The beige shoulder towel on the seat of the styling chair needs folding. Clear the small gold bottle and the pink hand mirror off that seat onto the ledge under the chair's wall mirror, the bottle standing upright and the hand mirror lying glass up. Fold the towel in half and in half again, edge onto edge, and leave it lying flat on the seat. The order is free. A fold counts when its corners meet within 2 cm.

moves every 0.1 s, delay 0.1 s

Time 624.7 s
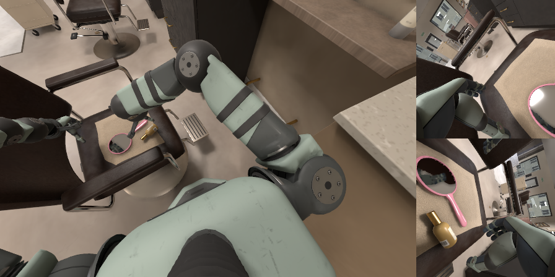C564 R429633342521594527420500560056t513505605i518574605m503574605r490574602e496549314 L368628324500600500552500414081t513510603i518411604m503410606r490410602e395533250

R479522477e480535489 L501499500500500500500
R488514486e489522493
Re496509498
L502499500
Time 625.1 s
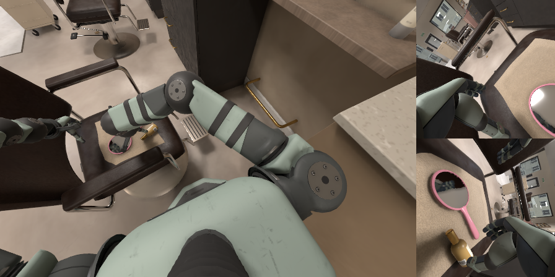C564 R423640336521594528420500560056t513505605i518574605m503574605r490574602e491559311 L368628324500600500551500414081t513510603i518411604m503410606r490410602e395533250

hold
hold
hold
hold
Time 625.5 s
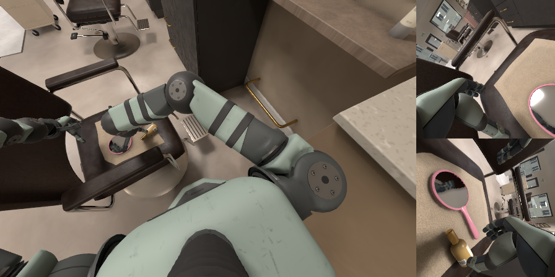C564 R423640336521594528420500560056t513505605i518574605m503574605r490574602e491559311 L368628324500600500552500414081t513510603i518411604m503410606r490410602e395533250

R502499500
hold
hold
hold
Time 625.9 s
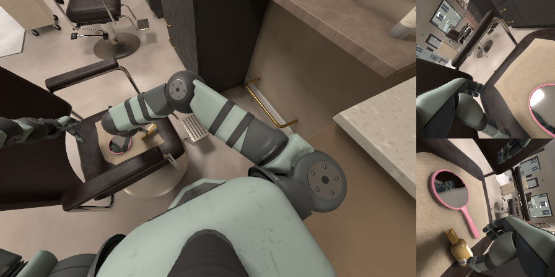C564 R423640336520594528420500560056t513505605i518574605m503574605r490574602e491559311 L368628324500600500552500414081t513510603i518411604m503410606r490410602e395533250

R506513500499497501500e506510510
R511526501498494501500e513519519
R511530504498496501500
R508527505499498501500
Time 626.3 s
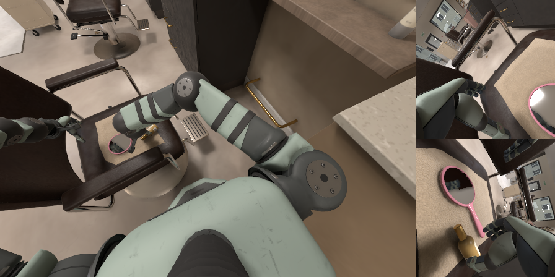C564 R426649337518595526417500556056t513505605i518574605m503574605r490574602e494564316 L368628324500600500552500414081t513510603i518411604m503410606r490410602e395533250

R505521505
R504516505
R503509502
hold
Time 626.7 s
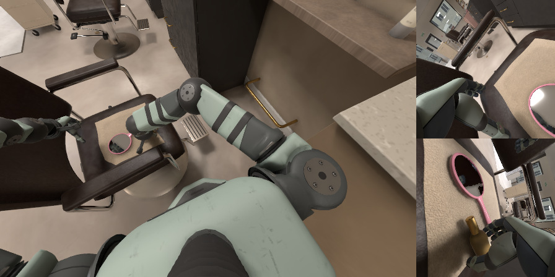C564 R428656338518595526417500555056t513505605i518574605m503574605r490574602e495569317 L368628324500600500552500414081t513510603i518411604m503410606r490410602e395533250

hold
Rt500501500i500499500m500498500r500498500
Rt500505500i500496500m500495500r500495500
Rm500495500
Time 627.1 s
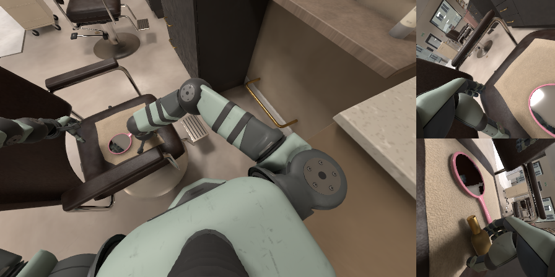C564 R428656338518595526417500555053t513506605i518572605m503572605r490572602e495569317 L368628324500600500552500414081t513510603i518411604m503410606r490410602e395533250

Rt500504500i500496500m500495500r500495500
Rt500504500i500495500m500495500r500495500
Rt500504500i500495500m500495500r500495500
Rt500504500i500495500m500495500r500495500
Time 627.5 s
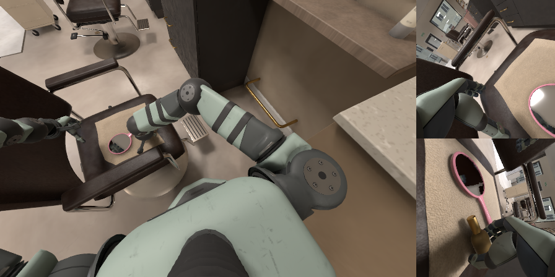C564 R428656338518595526417500555042t513512605i518567605m503566605r490566602e495569317 L368628324500600500552500414081t513510603i518411604m503410606r490410602e395533250

Rt500504500i500495500m500495500r500495500
Rt500504500i500495500m500495500r500495500
Rt500504500i500494500m500495500r500495500
Rt500504500i500494500m500501500r500495500
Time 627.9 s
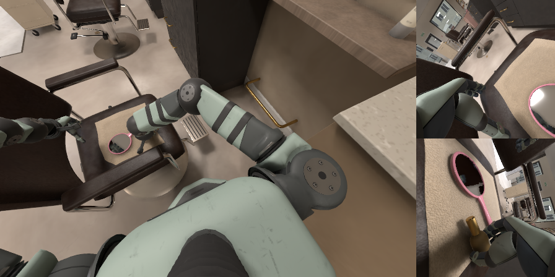C564 R428656338517595526417500555033t513515605i518561606m503561606r490560602e495569317 L368628324500600500552500414081t513510603i518411604m503410606r490410602e395533250

Rt500501500i500499500m500499500r500495500
Rt500509498i500496499m500497499
Rt501518496i500491497m500494498
Rt502523494i500488497m500493498r500496499
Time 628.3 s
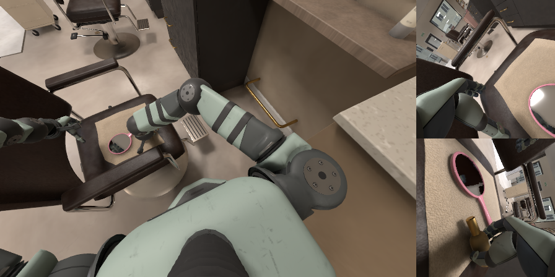C564 R428656338518595526417500555030t513517604i518559605m503560605r489557603e495569317 L368628324500600500552500414081t513510603i518411604m503410606r490410602e395533250

hold
Rt501522494i499488497m500493498
hold
hold
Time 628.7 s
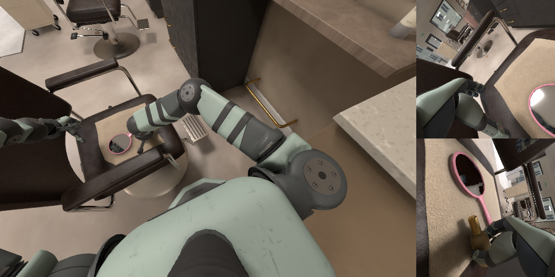C564 R428656338518595526417500555029t514518604i517559605m503560605r489556602e495569317 L368628324500600500552500414081t513510603i518411604m503410606r490410602e395533250

Rr501496499
hold
hold
hold
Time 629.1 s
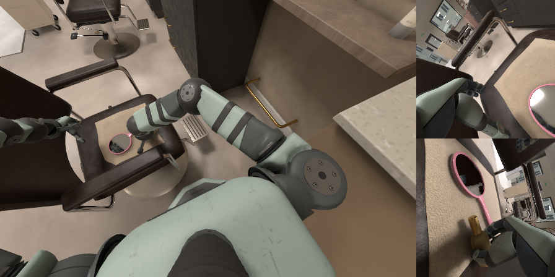C564 R428656338518595526417500555029t514518604i517559605m503560605r490556602e495569317 L368628324500600500552500414081t513510603i518411604m503410606r490410602e395533250

hold
hold
Rt499521494
R501498500
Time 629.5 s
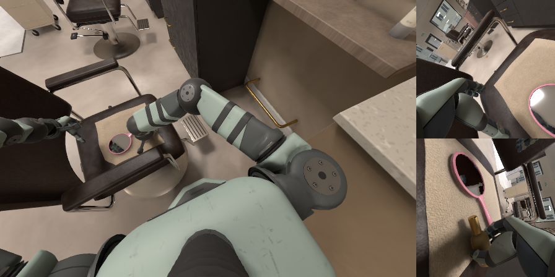C564 R428656338518595526417500555029t514518604i517559605m503560605r490556602e495569317 L368628324500600500552500414081t513510603i518411604m503410606r490410602e395533250

R501495500
R501491500
R501486501
R503482502
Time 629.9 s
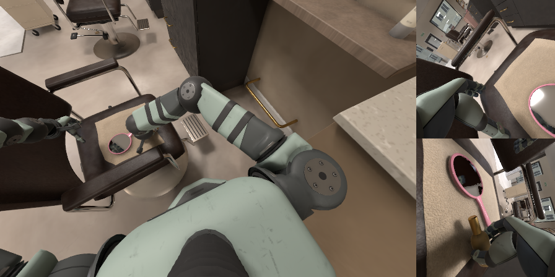C564 R428653339517595526417500555029t513518604i517559605m503560605r490556602e496566318 L368628324500600500552500414081t513510603i518411604m503410606r490410602e395533250

R504478503
R505476504
R503484502
R502494500
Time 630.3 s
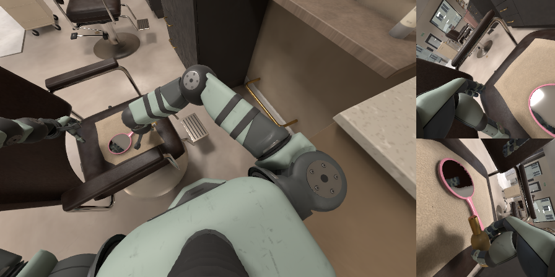C564 R429645340517595526417500555029t513518604i517559605m503560605r490556602e498560319 L368628324500600500552500414081t513510603i518411604m503410606r490410602e395533250

hold
hold
R501498500
R501495500e500500501 L501495499e499498501
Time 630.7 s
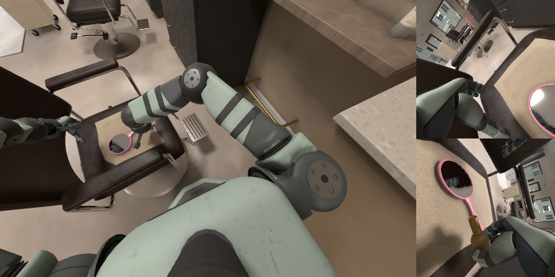C564 R429645340518595526417500555029t513518604i517559605m503560605r490556602e498560319 L368628324500600500552500414081t513510603i518411604m503410606r490410602e395533250

R501489500t498521494e500494501 L501489499e499492501
R501483499e499486500 L501482500e500486502
R501477499e499480499 L501478500e500481501
R501473499e499476499 L501473499e501477501
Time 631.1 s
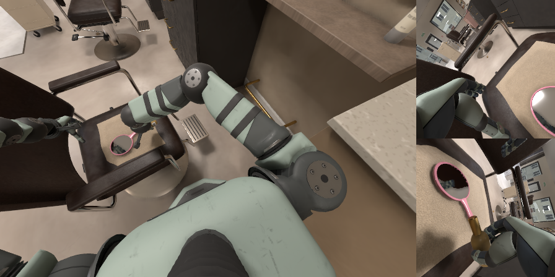C564 R429644340518595526417500555029t512518604i517559605m503560605r490556603e498560319 L368628324500600500552500414081t513510603i518411604m503410606r490410602e395533250

R501472500e500476499 L501472499e501477500
R501477500e499480500 L501476500e500480501
R501478500e499481500 L501478500e500481502
R500478500e499480499 L500478500e500481502
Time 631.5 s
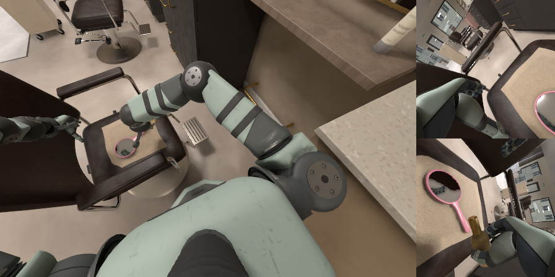C564 R429643340518595526417500555029t512518604i517559605m503560605r490556603e498559319 L368627324500600500552500414081t513510603i518411604m503410606r490410602e396532249

R501479499e499481499 L501479499e500482502
R501480499e499483500 L501480499e500483502
R501480500e499483500 L501480499e500482502
R501480500e499482500 L501479500e499482502
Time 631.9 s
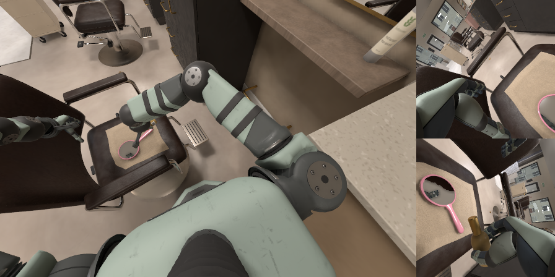C564 R429643340518595526417500555029t512518604i517559605m503560605r490556603e498559319 L368626323500600500552500414081t513510603i518411604m503410606r490410602e396532249

R501479499e499480499 L501479500e499481502
R501477499e499480499 L501478499e500480502
R501480499e499482500 L501480499e500482502
R501485500e499485500 L501484500e499485504
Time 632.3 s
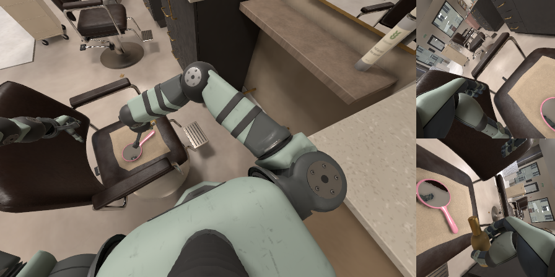C564 R429643340518595526417500555029t512518604i517559605m503560605r490556603e498559319 L368627324500600500552500414081t513510603i518411604m503410606r490410602e396532249

R501493500
hold
hold
L502497499
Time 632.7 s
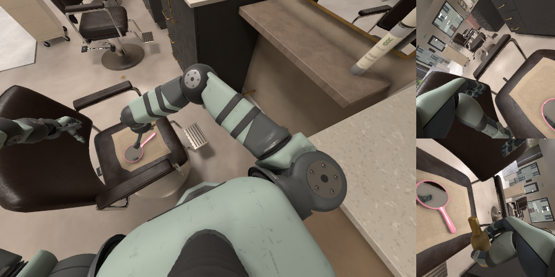C564 R429645340518595526417500555029t512518604i517559605m503560605r490556603e498561319 L368628324500600500552500414081t513510603i518411604m503410606r490410602e395533250

R502497499
Ri501488497r500495498
Lt500501500i500497499
Lt500507497i500491496m500495497r500498499
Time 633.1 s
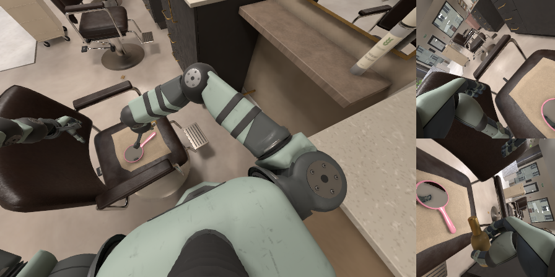C564 R429645340518595526417500555029t512517604i518558605m503560605r489556602e498560319 L368628323500600500552500414081t513511603i518410604m503410605r490410602e395533250

Lt499514492i500485491m500487492r500491495
Lt498517488i500484489m500485490r500486491
Lt499514489i500486489m500485489r500485489
Li500492493m500490492
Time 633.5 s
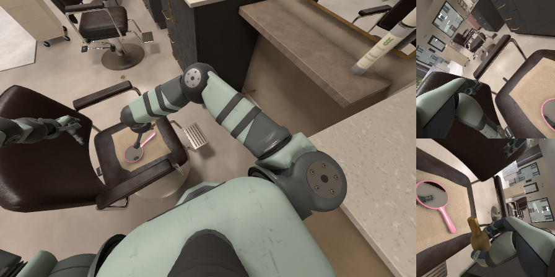C564 R429645340518595526417500555029t512517604i518558605m503560605r489556602e498560319 L368628323500600500552500414081t512528592i518396596m503395596r490397594e395533250

Li500494493r500492493
hold
Lt501500499
L501499500t501500499
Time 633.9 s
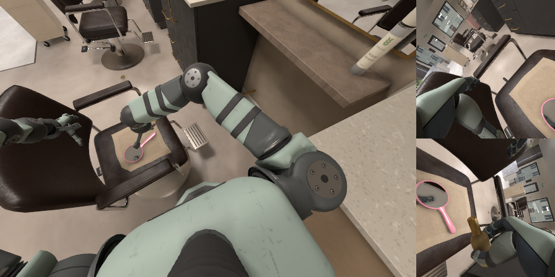C564 R429645340518595526417500555029t512517604i518558605m503560605r489556602e498560319 L368628323500600500552500414081t512531589i518390590m503390591r490389588e395533250

R512494512500504504500 L506514500500499500500
R526487528501509509500 L513534500500497500500
R535483539501512512500 L517546500500496501500
R537482541501513513500 L519549500500495501500
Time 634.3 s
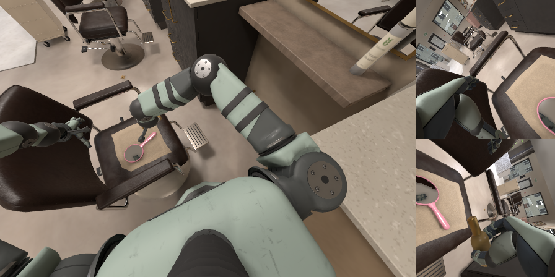C564 R438640350510596526424491564029t512517604i518558605m503560605r489556602e508557327 L373640324500600500554500416081t513531589i518390589m503389591r490389587e395539256

R537482540501513513500t501521494i499489497r500496498 L518549499501495500500
R537482539501512513500e544495520 L518548499501496500500
R537482538501512513500e545497517 L520547499500496501500
R538481536501513513500e544498513 L522546500500495501500
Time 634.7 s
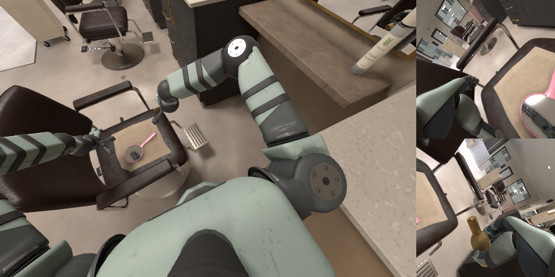C564 R453633367496596526440477577029t513517604i518558605m503559605r489556601e527554335 L380662324500600500560500420081t513531589i518390589m503389591r490389587e396554266

R538480534501513513500m501494499r501497499 L526543500501495500500
R539479532502513513500 L530540500501496500500
R539479529502513513500 L524527499500497501500
R539478527501513513500 L511510499
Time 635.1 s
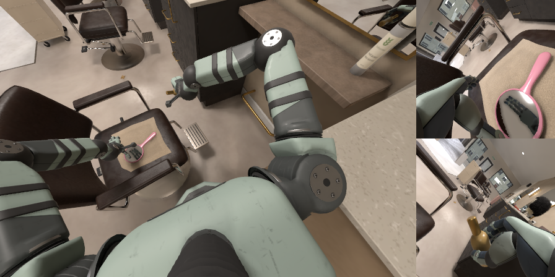C564 R468625382483594530462465586029t513518604i518558605m504560606r490556601e546551337 L391679324499600501565501424081t513531589i518390589m503389591r490389587e401567273

R539477524501513513500
R539476522501513513500
R538476520501513513500e536501495
R538476519501513513500e535503494 L500499500
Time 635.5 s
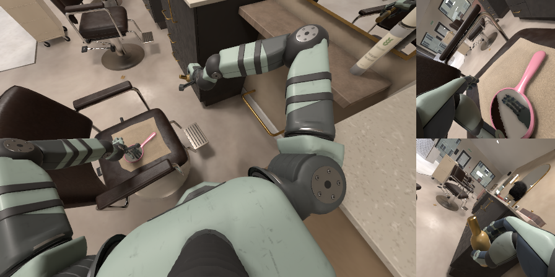C564 R484615392471589536487460591029t513517604i518558605m504560606r490556601e562550336 L391679324499600501565501424081t513531589i518390589m503389591r490389587e401568274

R539475517501513513500e534503492
R539474516502513513500
R539475514501513513500
R539474515501514513500
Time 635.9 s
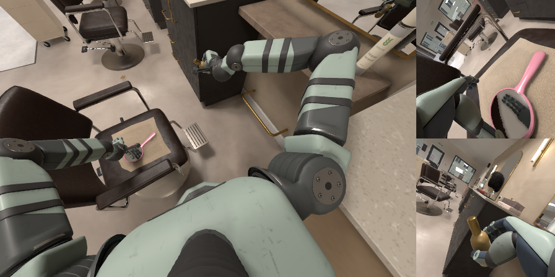C564 R503603401461581544517459590029t513517604i518558605m504560606r490556601e577551331 L391679324499600501565501424081t513531589i518390589m503389591r490389587e401568274

R538475514501513513500
R538474515502513513500
R539475515502513513500
R539475515501513513500
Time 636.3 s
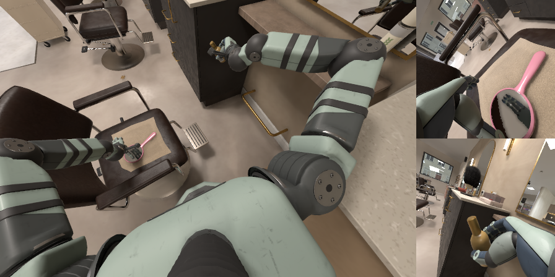C564 R517593408456572553538462584029t513518604i518558605m504560606r490557601e587552326 L391679324499600501565501424081t513531589i518390589m503389591r490389587e401568274

R541476515501514513500
R543477516501514513500
R546479517501513512500
R547482517501512512500e514509490
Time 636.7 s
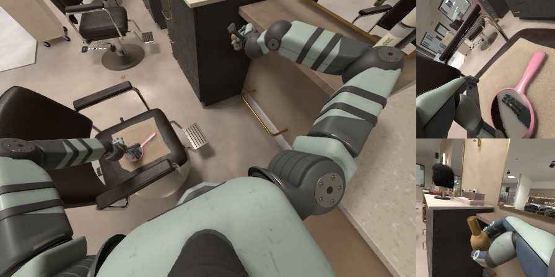C564 R536584416454563563561471574029t513518604i518558605m504560606r490557601e595554321 L391679324499600501565501424081t513531589i518390589m503389591r490389587e401568274

R548485518501511511500
R550488519501511510500t502521495m500493498r500498500
R550490518502510510500
R549494518501509509500
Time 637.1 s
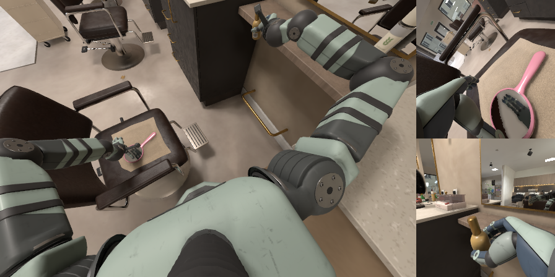C564 R560578426455554572577483561029t513517604i518558605m504560606r490557602e600557317 L391679324499600501565501424081t513531589i518390589m503389591r490389587e401568274

R550497518501508507500
R551499518501507506500
R551502518501506506500t501521494r500497499
R551502518501506506500
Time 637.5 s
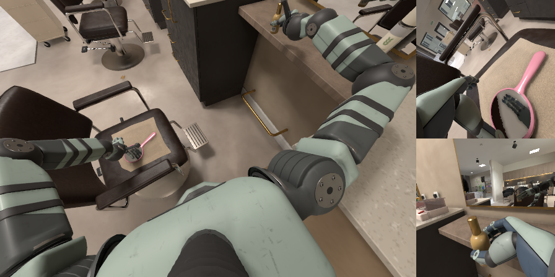C564 R582578435458549576584490553029t513518604i518558605m504559606r489557602e601559317 L391679324499600501565501424081t513531589i518390589m503389591r490389587e401568274

R550502518501507506500
R548504517501507506500
R538512513501505505500
R525522507501503503500
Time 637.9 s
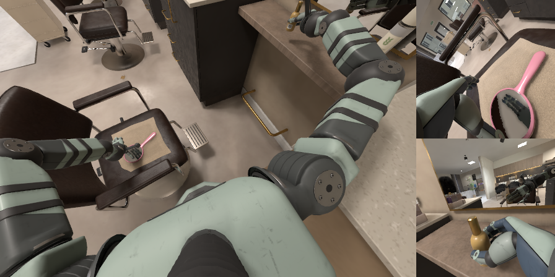C564 R599581442460545580588496547029t513518604i518558605m504560606r489557602e597559321 L391679324499600501565501424081t513531589i518390589m503389591r490389587e401568274

R512523503
R503517500500501500500
R500509498
hold
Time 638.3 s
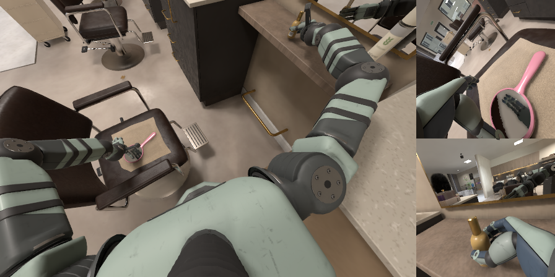C564 R602590443461545580589497545029t513518604i518558605m504560606r489557602e595562322 L391679324499600501565501424081t513531589i518390589m503389591r490389587e401568274

hold
R499498498
hold
hold
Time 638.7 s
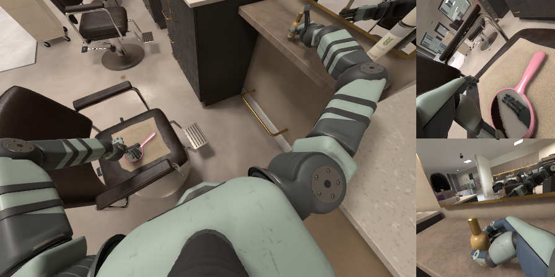C564 R602590443461545580589497545029t513518604i518558605m504560606r489557602e596562322 L391679324499600501565501424081t513531589i518390589m503389591r490389587e401568274

hold
R498497497 L499500499
R497497497
hold
